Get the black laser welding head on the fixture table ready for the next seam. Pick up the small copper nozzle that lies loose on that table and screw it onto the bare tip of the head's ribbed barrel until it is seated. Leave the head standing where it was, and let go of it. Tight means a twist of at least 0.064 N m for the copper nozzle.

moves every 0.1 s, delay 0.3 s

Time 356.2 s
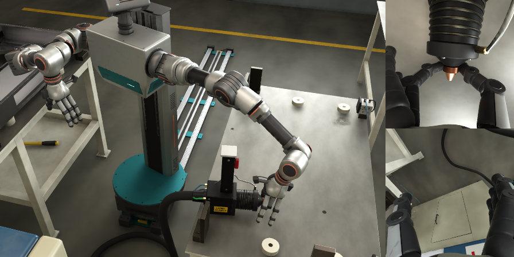C540 R374734557500600500581500441126t500425645i523574647m500574647r477574647e322710616 L565790496469594512509490599022t500523644i523413640m500483645r477411640e534700547

L500500506468500503500t500487496m500518493r500503501
L500501505468500503500m500519492r500503501e530489545
L500501505468500503500i500501500r500503501e528500540
L500502505468499502500r500503501e530511540
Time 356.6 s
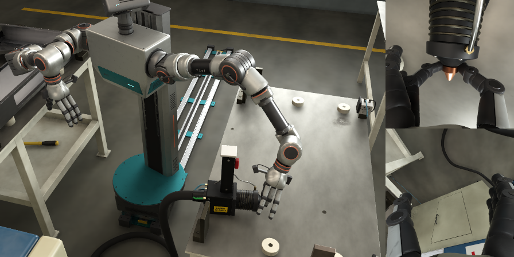C540 R374734557500600500581500441126t500425645i523574647m500574647r477574647e322711616 L565790496466592479509526596022t500522644i523419644m500483645r477418643e539686559

L499504505468499502500e529522536
L499504505468500503500i500501500
L500504504469500503500
L499504502475500502500
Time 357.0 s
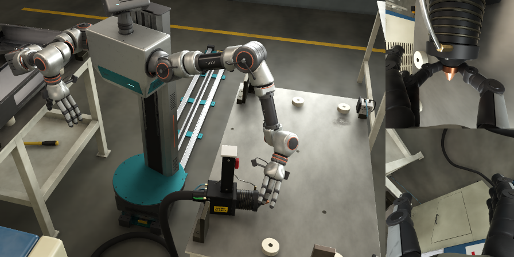C540 R374734557500600500581500441126t500425645i523574647m500574647r477574647e322710616 L565790497462565434506573568021t500522644i523421645m500483645r477422645e553685578

L499503501483500500500
L499501500491500500500
hold
hold
